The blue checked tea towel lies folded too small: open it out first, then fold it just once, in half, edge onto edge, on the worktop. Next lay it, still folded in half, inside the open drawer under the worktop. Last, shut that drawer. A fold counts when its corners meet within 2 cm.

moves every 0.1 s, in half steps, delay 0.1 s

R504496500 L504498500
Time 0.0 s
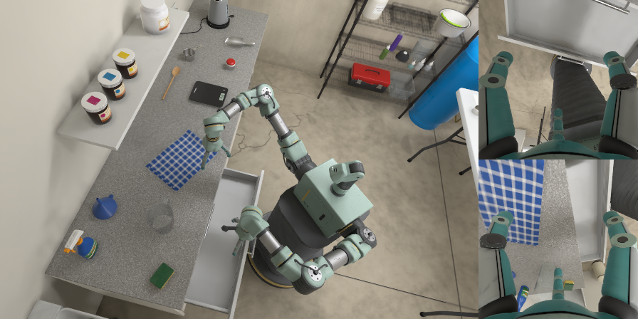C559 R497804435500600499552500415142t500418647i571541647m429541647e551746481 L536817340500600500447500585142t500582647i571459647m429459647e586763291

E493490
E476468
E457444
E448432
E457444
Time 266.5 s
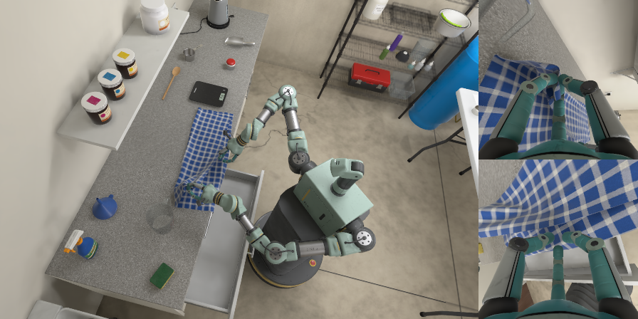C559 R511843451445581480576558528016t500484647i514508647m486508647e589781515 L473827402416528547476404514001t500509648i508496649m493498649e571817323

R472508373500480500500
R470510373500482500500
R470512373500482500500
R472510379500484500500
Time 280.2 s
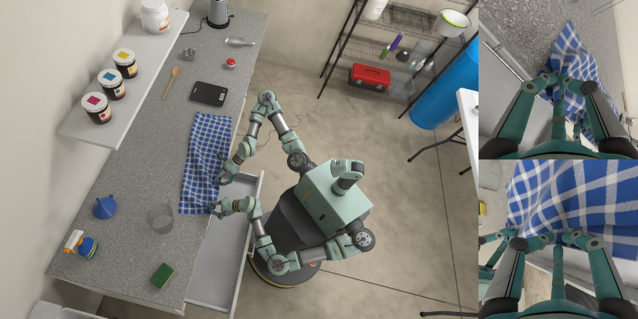C559 R509854424446572457556569545016t500484647i514508647m486508647e567786509 L500852387423562518440421514001t500508648i508496649m493498649e575825313

hold
L504504501
hold
Ri503509502
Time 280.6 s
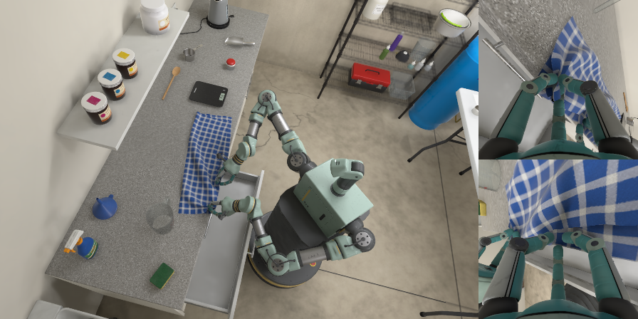C559 R509854424446572457556569545016t500484647i514508647m486508647e567786509 L500853387423561518440421514001t500508648i508496649m493498649e575826314

hold
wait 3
Lt500470479i462522465m536519465
Lt500483487i475514479m523512479
Lt500504496i498501494m500498494
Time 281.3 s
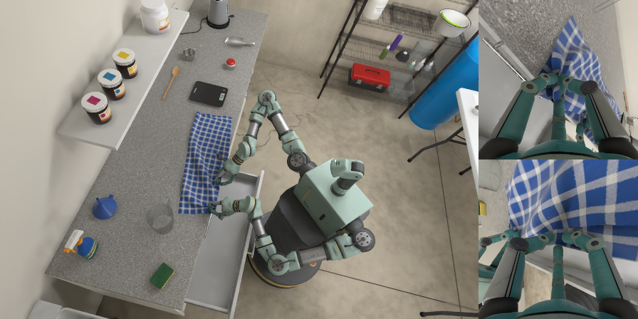C559 R509854424446572457556569545016t500484647i514508647m486508647e567786509 L500853387423561518440421514001t500509648i509496649m493498649e575827314

Lt500515499i512492498m486490498
Lt500517500i514491499m484488499
L502496500i514491501m485489502
Ri503510502 Lt500505501i506496501m494496501
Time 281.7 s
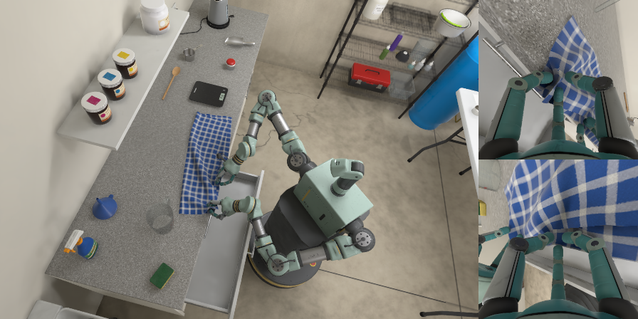C559 R509854424446572457556569545016t500484647i514508647m486508647e567786509 L500854387423562518440421514028t500523646i519489646m481489646e575827314

Lt500500501
hold
Lt500499500i501499501m499499501
hold
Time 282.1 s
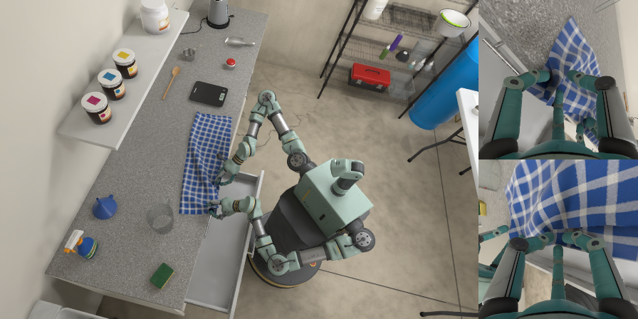C559 R509854424446572457556569545016t500484647i514508646m486508647e567786509 L500853387423562518440421514034t500525647i521488646m478488646e575827314

hold
L502494500i502499501
L501484498m499499501
L501472498
Ri503509503 L501462498
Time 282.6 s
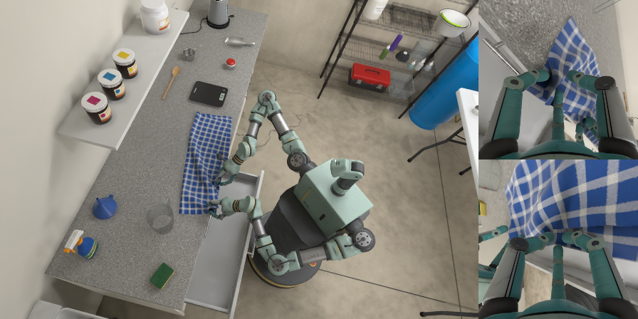C559 R509854424446572457556569545016t500484647i514508646m486508647e567786509 L500852387423562518440421514035t500525647i522487647m478487647e575826313

L501460498i499500500m501501500
L501458498i499500499
L501458496
L501460498
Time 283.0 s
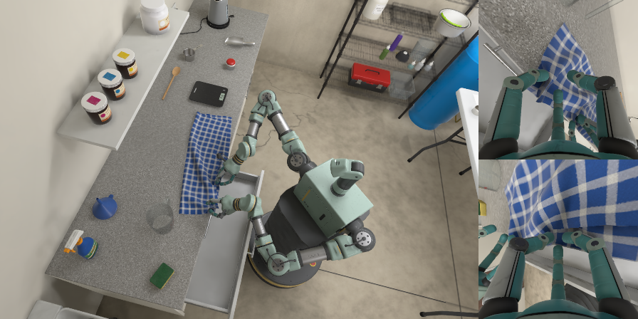C559 R509854424446572457556569545016t500484647i514508647m486508647e567786509 L500846386423562518440421514034t500525647i522487647m478488647e574822313

L501464498
L503474497
hold
hold
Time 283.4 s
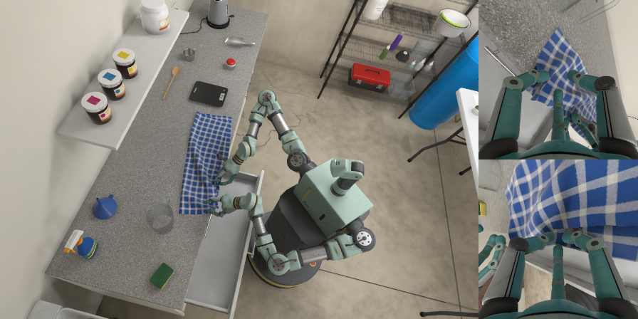C559 R509854424446572457556569545016t500484647i514508647m486508647e567786509 L500841386423562518440421514034t500525647i522487646m478488647e573819313

hold
L493506489497512495500
L483514479495524489500
L474520469492534485500
L474520467494536485500
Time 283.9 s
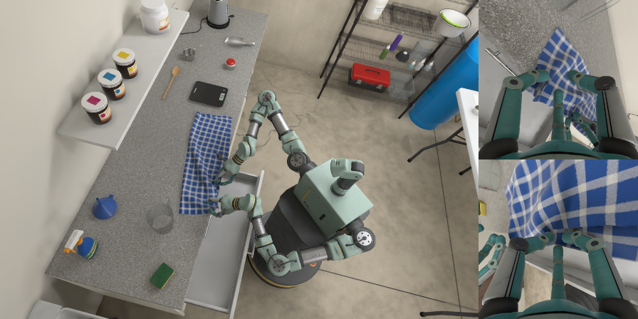C559 R509854424446572457556569545016t500484647i514508647m486508647e567786509 L499842385426564521439423519034t500525647i522487646m479488647e573817311

L474518467494538485500
L474518469494536485500
L477522473495532487500
Ri504509502 L483526479496526491500
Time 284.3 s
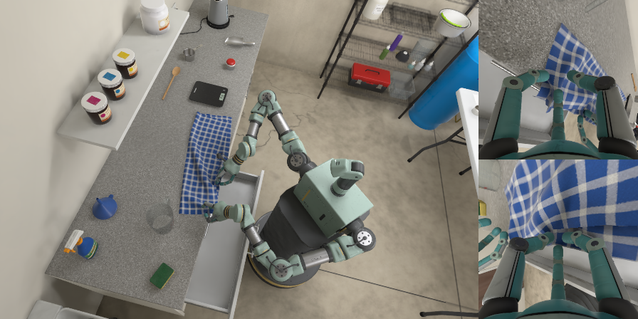C559 R509854424446572457556569545016t500484647i514508647m486508647e567786509 L494846380438571533438430534034t500525647i522487646m479488647e574814306

L491530488
R504500499 L499528494
R507490504 L504526499
R510478514501502498500 L504518499
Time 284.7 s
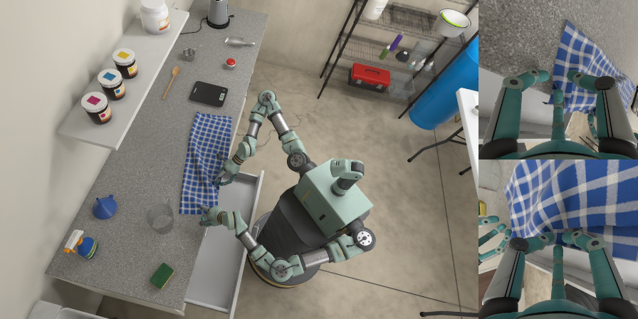C559 R509854424446572457556569545016t500484647i514508646m486508647e567786509 L492851377445574538439433543034t500525647i522487646m479488647e574816306

R515464546503508493500i503508502e551462515 L502510500
R520454575508516490500i502504501
R526450601509524488500i499495499 L504502499m499498500
R529454612511526485500i497493499
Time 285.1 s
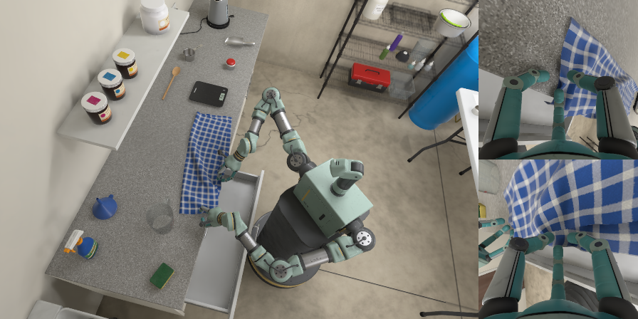C559 R510850430447574460560567544021t500484647i517516648m486508647e574780511 L492854377445574538439433543033t500525647i521488646m479489647e575817306

R526464617507530488500i497493498e596416496 Lm499497500
R519474623506532492500e593432494 Li500499501
R515484626501536498500e592458497 Lm499496501
R512490629500536502500
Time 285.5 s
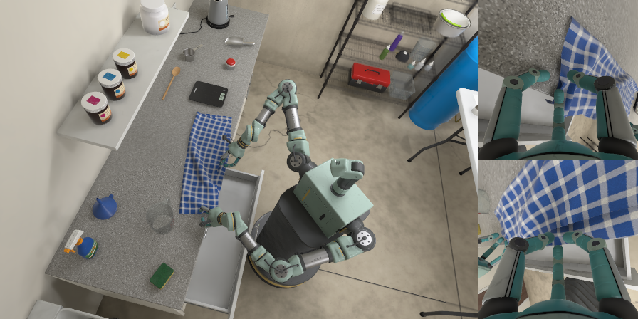C559 R514844450446580473571560536017t500484647i514509647m486508647e591766511 L492854377445574538439433543032t500525647i521489646m479489646e575817306

R512494629499538504500
R511496627499538506500 Li501498501m498496501
R511496627499540506500e563498497 Lm498495501
R509496627499540506500e555502497
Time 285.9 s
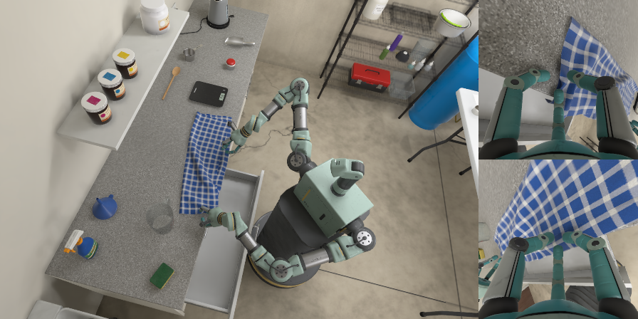C559 R516843472441579484576561520016t500484647i514508646m486508647e605761510 L492854377445574538439433543033t500525647i521488647m479489646e575817306

R510496629499540504500e545506498 Li501497501
R507500628499538504500e535510500
R506506628501540504500e528522506
R503512627501540506500e519534510 Lm498495502
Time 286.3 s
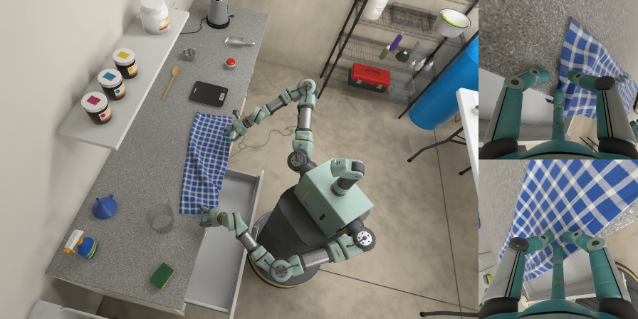C559 R517843494436577498577564502016t500484647i514508646m486508647e614762510 L492854377445574538439433543033t500525647i521488647m479488646e575817306

R501518627501542506500e516544515
R499520619501538506500e506546515
R499516584503528503500
hold
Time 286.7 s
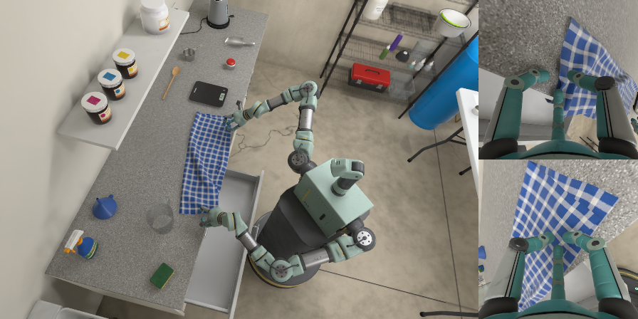C559 R517846515435575513573566485016t500484647i514508646m486508647e617768511 L492854378445574538440433543033t500525647i521488647m479488646e575817306

Lm497495502
Li501497500m497494502
hold
hold
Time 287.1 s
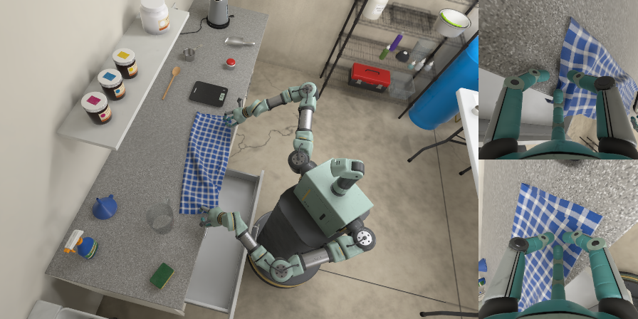C559 R517847521436574518572567481016t500484647i514508646m486508647e617770512 L492853377445574539440433543033t500525647i521487647m479488647e575817306

R504512501
R505526503 Lm496494502
R505532503
R502526501
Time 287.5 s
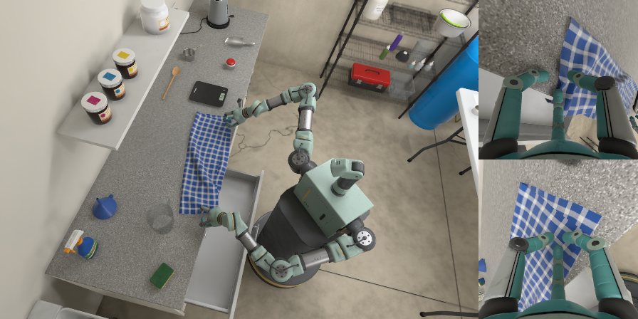C559 R517849521436574518572567481016t500484647i514508646m486508647e618772513 L492853377445574539439433543034t500525647i522487646m479488647e575817306

R504518499
R504514501
R506508507 Li501498501
R506502515
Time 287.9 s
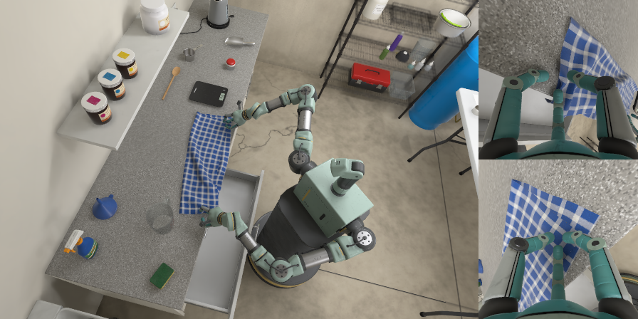C559 R517854521436574518572567481016t500484647i514508646m486508647e617776514 L492853377445574539439433543034t500525647i522487646m479488647e575817306

R505498519
R505498521
R505498521m501501500e496494499 Li501499501
R507498521
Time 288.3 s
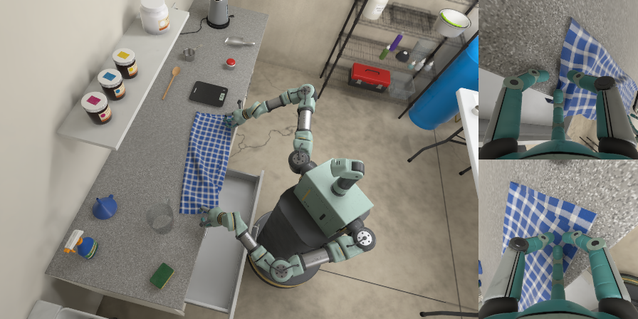C559 R518854524436574518572567481016t500484647i514508646m485507647e617775514 L492853377445574539439433543034t500525647i522487647m479488647e575817306

R507498521i500500501 Lm495493502
R507498523m501501499 Lm495493501
R506498523
R505498519i501501500
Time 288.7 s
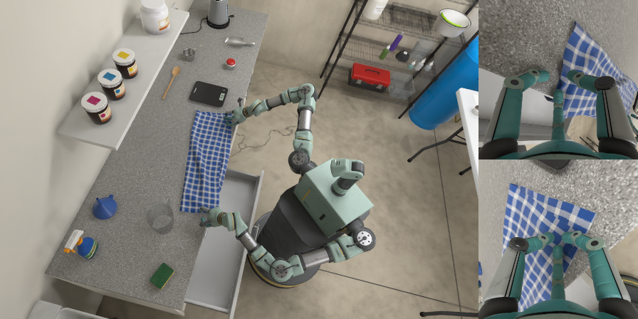C559 R518854528436574518572567481015t500484647i513507647m486507647e617773513 L492853377445574538439433542034t500525647i521487647m478488647e575817306

R504496516m501502500
Li502498500m497494502
hold
hold
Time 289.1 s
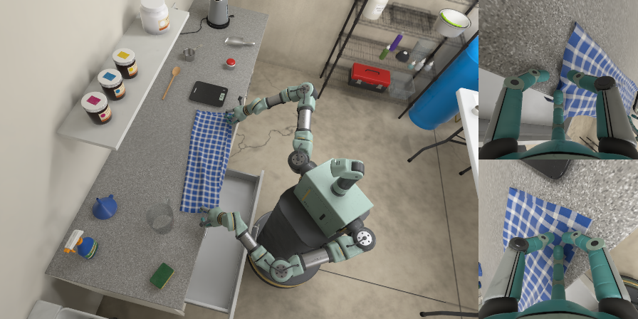C559 R519854531436574518572567481015t500484647i514508646m487508646e615771513 L492853377445574538439433542034t500525647i521487647m477487646e575817306

Ri501501501
Rm500500501
Li501499501
hold
Ri501501500 Lm497494503
hold
R503498505
R505498511 Lm497494502
R504498518 Li500499500
R504498518
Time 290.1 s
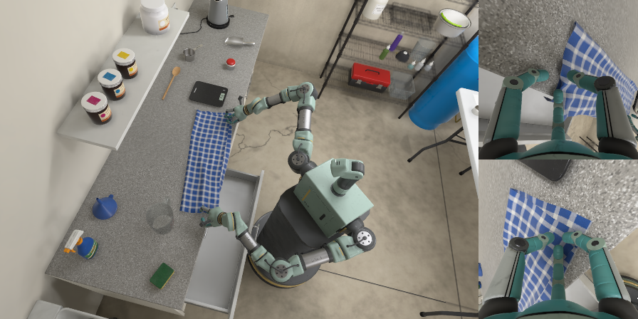C559 R519854531436574518572567481016t500484647i514508646m486508647e615770513 L492853378445574539439433543034t500525647i522487647m478488647e575817306

R504498518m500501500
R506498517
R507498519 Li499500500
R506498517e481488498
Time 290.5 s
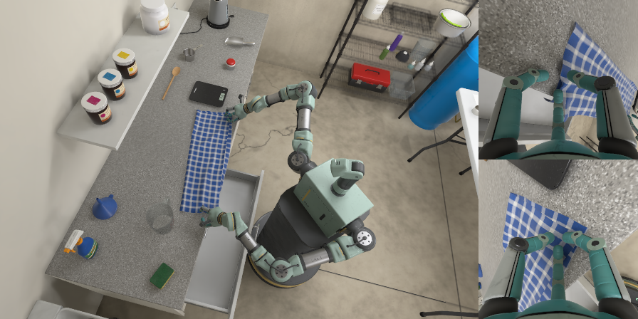C559 R519854534436574518572567481016t500484647i514508647m486508647e613767512 L492853377445574539439433543034t500525647i522487647m478488647e575817306

hold
Rm501501499
hold
Lm497493501
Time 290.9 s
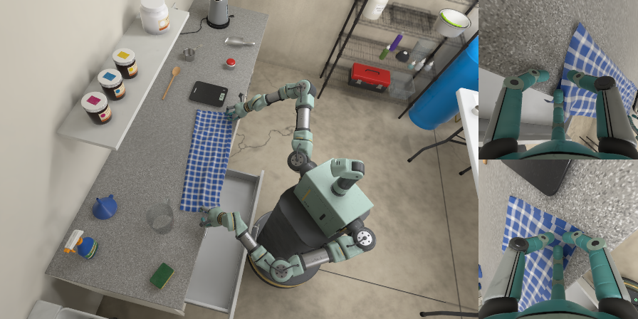C559 R520854537436574518572567481016t500484647i514508646m485508647e611765511 L492853378445574539439433542034t500525647i522487647m478488647e575817306

Ri500500501
R502498500
L501502498
Rm501500500 L501496494m498493502
L499488488
Ri501501500m502500500 L497476480
L494468475498496500500m499495501
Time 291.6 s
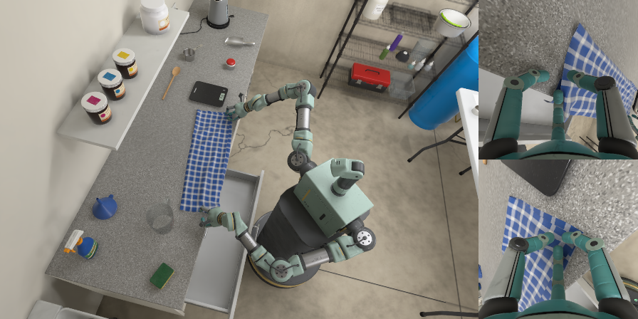C559 R520854537436574518572567481016t500484647i513508647m486508646e611766512 L492853377445574539439433543035t500525647i521487647m477486647e575817306

L492462485500484500500m501500500
Ri501501500m501501500 L488464501500472500500m502505499
L487466515500464500500
R502498501 L487470522500464500500m502504499
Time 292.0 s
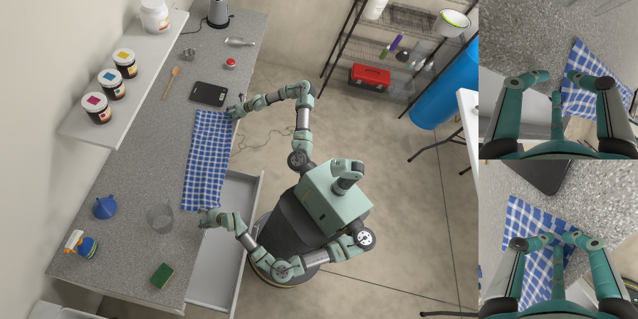C559 R520854537436574518572567481015t500484647i514508647m487508646e611765512 L490848374443574535436433538036t500525647i521487647m477483648e574813305

L492478516500474500500m501502499
hold
L500494500500494502500
hold
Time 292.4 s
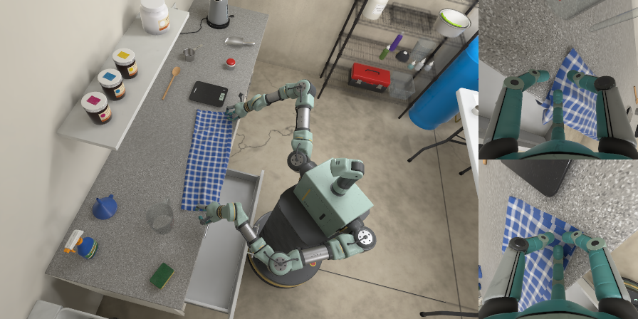C559 R520854537436574518572567481015t500484647i514508646m487508646e611765511 L487845377438575525431433527034t500525647i521487647m479487647e572809311

hold
Rm500501501
hold
Rm499501501
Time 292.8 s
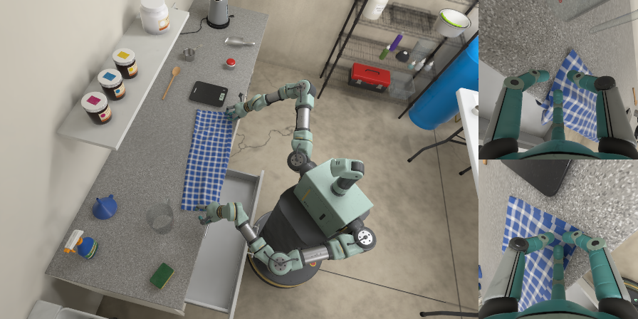C559 R520854537436574518572567481016t500484647i514508646m487508646e611765511 L487845377437574524431433527034t500525647i521487647m479487647e572809311

Rm499501500
L509498504
L518500514
L526504523
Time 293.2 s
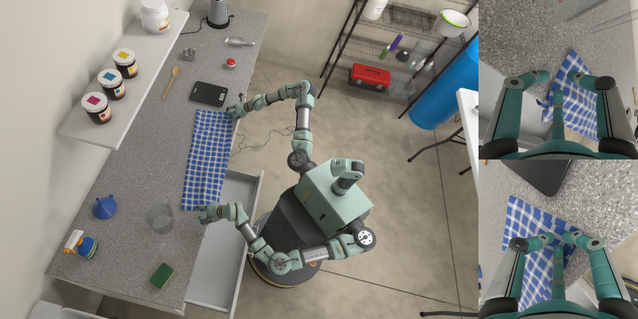C559 R520854537436574518572567481016t500484647i514508646m487508647e611765511 L487845377437574524431433527034t500525647i521487647m479487647e572809311

Ri500501501 L527506527
L522508524
L513510520
Rm499501501 L508512515
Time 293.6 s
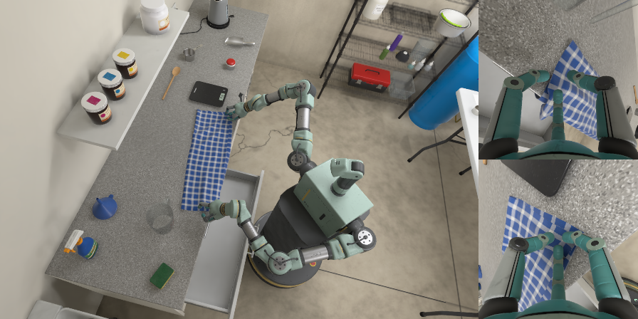C559 R520854537436574518572567481016t500484647i514508647m487508646e611765511 L491846381437574524431433527034t500525647i521487647m479487647e572810312

L505514513
L505516513
Ri500502500 L505516513
Rm499501500 L505516513
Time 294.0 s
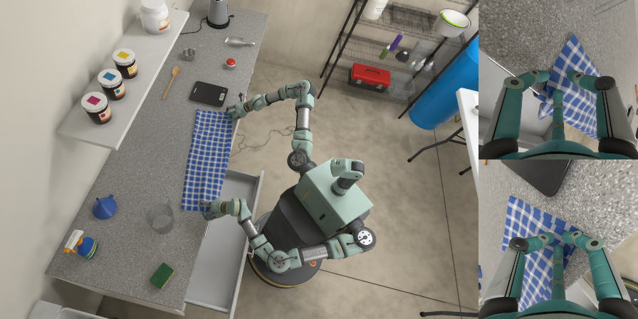C559 R520854537436574518572567481016t500484647i514508647m486508647e611765511 L492849383437574524431433527034t500525647i521487647m479487647e572812313

L505514513
Ri500501500 L505514513
L505514513
L504510507
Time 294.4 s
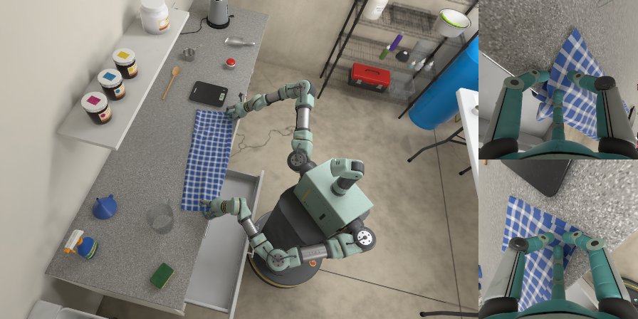C559 R520854537436574518572567481016t500484647i514508647m486508646e611765511 L492852386437574524431433527034t500525647i521487647m479487647e572814315

Ri500501500 L503506497
L503500485
L501498479
L501498477
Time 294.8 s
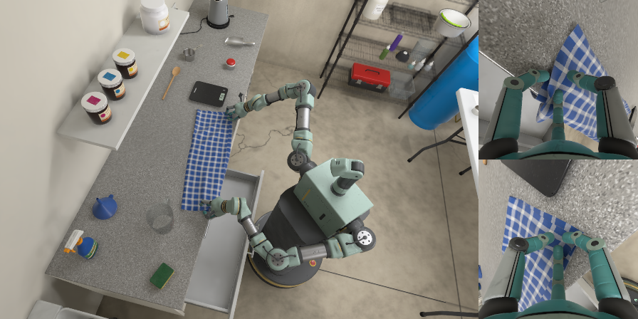C559 R520854537436574518572567481016t500484647i514508647m486508646e611765511 L492853386437574524431433527034t500525647i521487647m478488647e572815315

L501498479
L501498479
L501498479e502504491
L502496481e503506493
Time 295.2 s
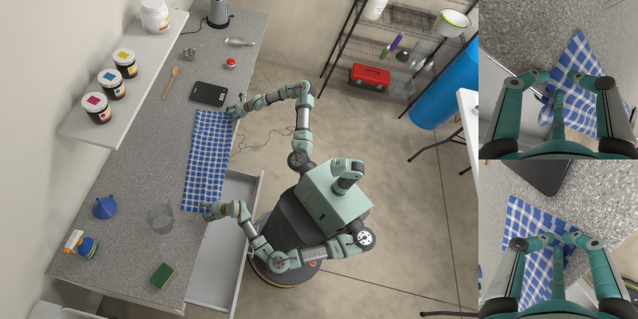C559 R520854537436574518572567481016t500484647i514508647m486508646e611765511 L492853383437574524431433527034t500525647i521487647m478488647e572815313

Le500506500
Lm502498500
L501498498m503498500
Ri501501500 L502498500498500500500
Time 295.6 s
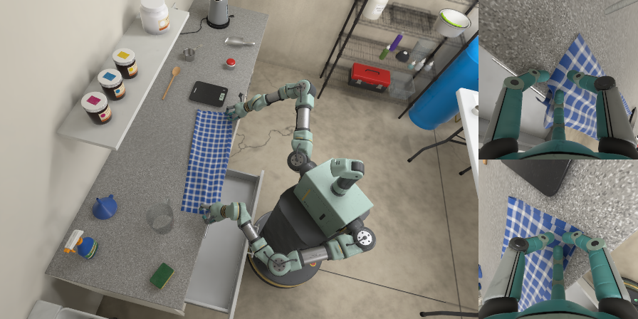C559 R520854537436574518572567481016t500484647i513508646m485508647e611765511 L492853380437574524431433526035t500525647i521487647m476488647e573816311

Rm501501501 Lm504498499
hold
Lm504498499
Rm501501500 Lm504498499
Lt500497500i498502500m505499500
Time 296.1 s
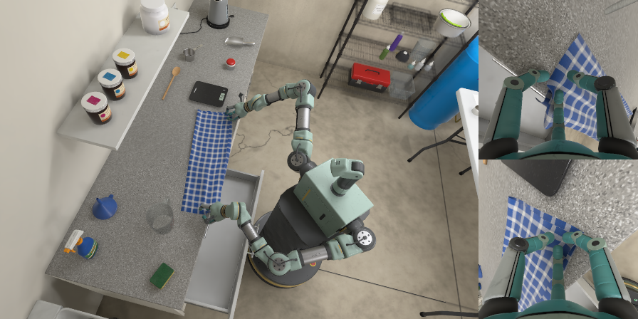C559 R520854537436574518572567481016t500484647i514508646m485508647e611765511 L492853381437574524431433527034t500525647i521487647m477488647e573816312

L503488497t500495500i496503500m505502500
Rm501501500 L503476497500500500500m505502500
Ri501500501m502502499 L510464498504498501500t500495498i494504497m508503497
L520460499509494504500t500499500i499500500m504501499
L539468499516486508500m504500499
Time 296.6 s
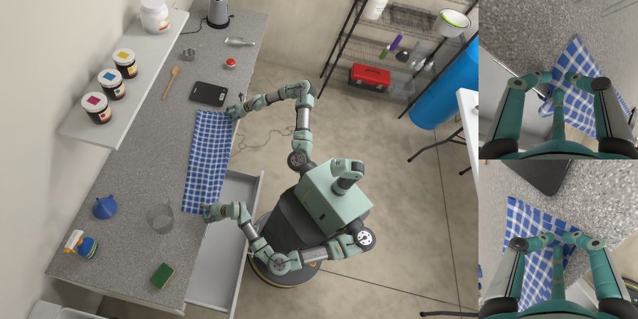C559 R520854537436574518572567481016t500484647i514508646m486508647e611765511 L492851380437574524431433527025t500520646i517490646m480490647e573814311

L555478497522480515500
L567490497528476516500
L571496498531474517500
L570496500531474517500m500501500
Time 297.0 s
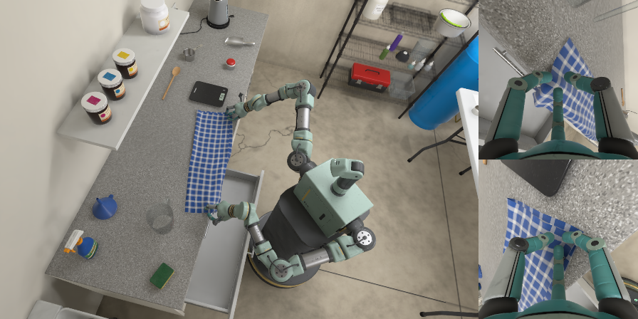C559 R520854537436574518572567481016t500484647i514508647m487508646e611765511 L499847380430567525434426512024t500520647i517490647m483490646e575817305

L568498502531474519500m499500500
Rm500500501 L558504503533476519500
Ri500501500 L548512501537476516500
Rm499500501 L535520502536478514500
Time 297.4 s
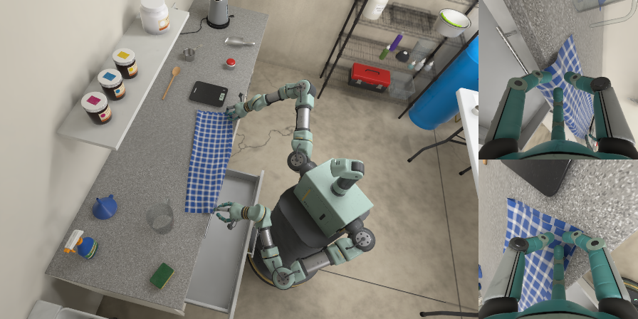C559 R520854537436574518572567481016t500484647i514508647m487508646e611765511 L510847380420554526442420489024t500520647i517490647m483490646e581830301

L530524503538480514500
L528528504536482514500
L526528504539482516500
Rm499501500 L526528504537482516500
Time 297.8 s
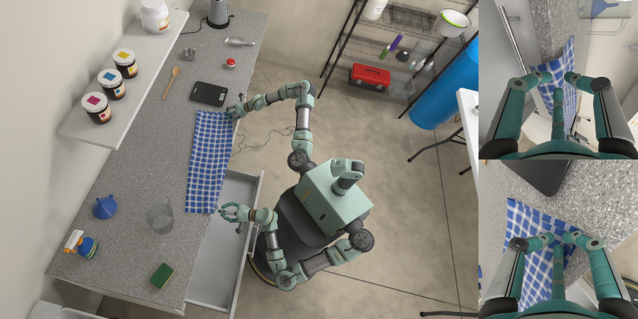C559 R520854537436574518572567481015t500484647i514508647m487508647e611765511 L515851381412541526452421462024t500520647i517490647m482490646e591848302

L526528506539480516500
L522534505538482514500
L518540506540482513500
L510550506541486515500
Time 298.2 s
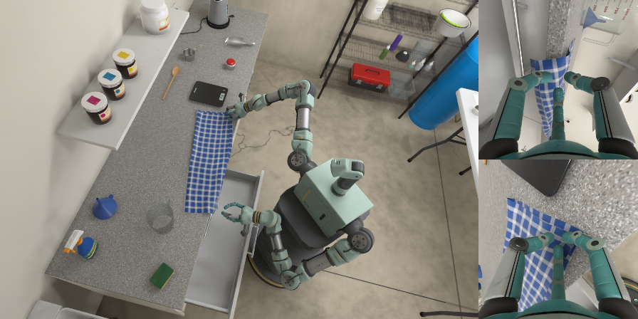C559 R520854537436574518572567481015t500484647i514508647m487508646e611765511 L518855381407529524462427443024t500520647i517490647m482490646e599859305

Rm499501501 L504560509541490515500
L498566511541492515500
L496568511541494515500
L500552508531496511500
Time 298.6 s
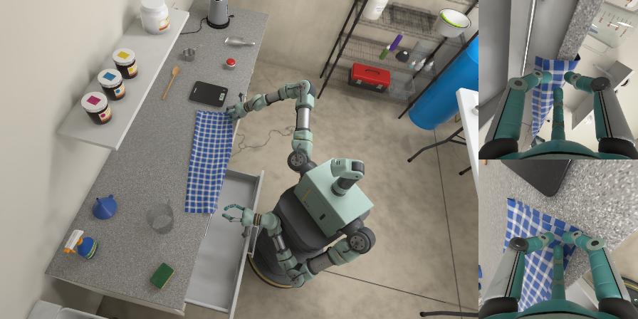C559 R520854537436574518572567481016t500484647i514508647m486508647e611765511 L519864383404516523472440425024t500520647i517490647m482490646e609870310

Rm498501500
L502506501
Ri500502501
hold
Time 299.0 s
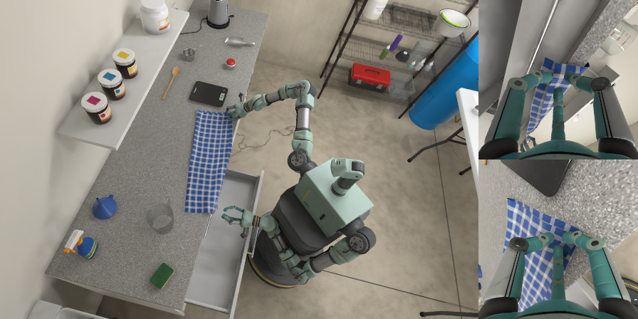C559 R520854537436574518572567481016t500484647i514508647m486508646e611765511 L519871384403509523476450417024t500520647i517490647m482490646e615875313

hold
Ri500501500 L503476497485504497500t500505500i504498500m496498500
Rm500501501 L503454495472506494500
L504436493459510493500
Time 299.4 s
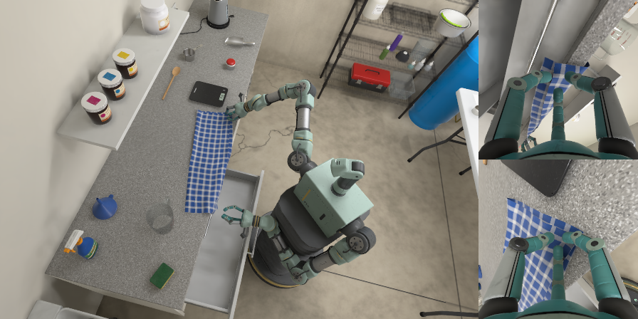C559 R520854537436574518572567481016t500484647i513508647m485508646e611765511 L518870384403510523475447419028t500522647i519489647m481489646e615874313

L505434495455512492500
L505434495455512492500
L501436498455512492500
L498444500457514492500
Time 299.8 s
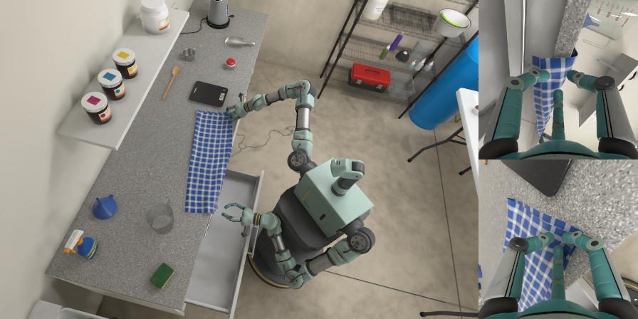C559 R520854537436574518572567481016t500484647i514508647m486508647e611765511 L519859383405520525468430436033t500525647i521488647m479488646e605866307

L492452502457518492500
Ri501501500 L488458503459520491500
L484462504459520491500
L485464506459520491500
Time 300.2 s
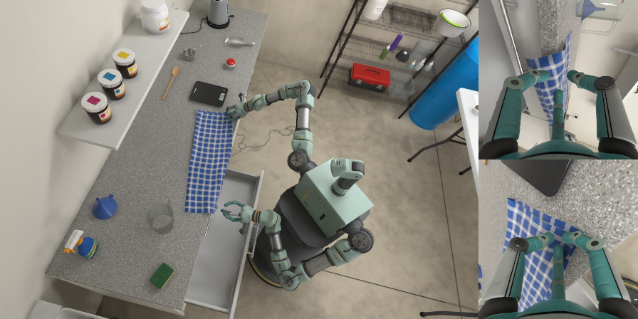C559 R520854537436574518572567481016t500484647i514508647m486508647e611765511 L517852383409531528459419458033t500525647i521488647m479488646e595854303

L484464504458520489500
L485462506458520489500
Rm500501500 L483464506458520489500
L467472510459522491500
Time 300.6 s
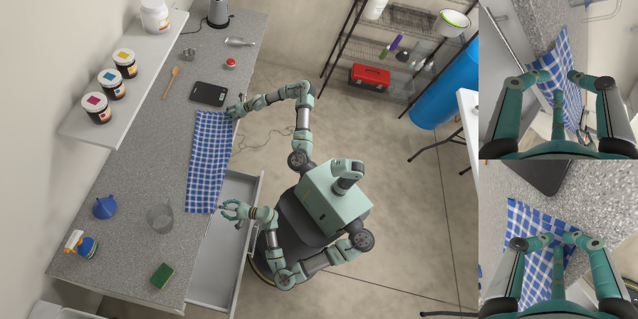C559 R520854537436574518572567481016t500484647i514508646m486508647e611765511 L514847384415543529451414484033t500525647i521488647m479488646e585839301

L450480516460522489500
L427490521464524486500
L416500526466522485500
L425516522475518489500
